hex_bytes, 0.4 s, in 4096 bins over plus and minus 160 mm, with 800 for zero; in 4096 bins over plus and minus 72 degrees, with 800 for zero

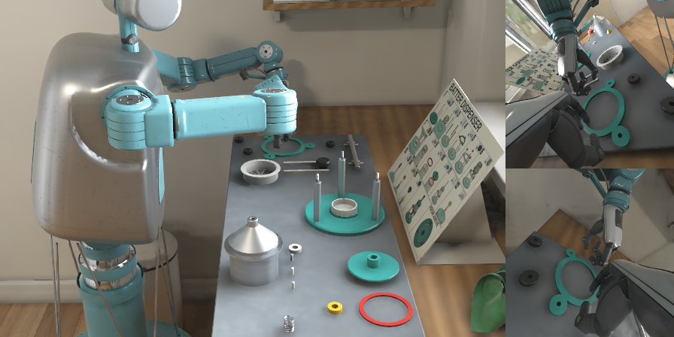R 61 820 1783, 0 100 0, 44 0 90, 12, tips 18 28 106, 17 66 108, 6 44 74. L 63 821 1902, 0 100 0, -44 0 90, 13, tips 17 -27 106, 17 -67 108, 6 -43 74. Base. Camera 865, -1 45 89, 100 3 0

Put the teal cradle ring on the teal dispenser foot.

7FD80897B807800800DD88008008008008008008008008007FF7F996F8067FC807DD4800800800800800800800800800800800800
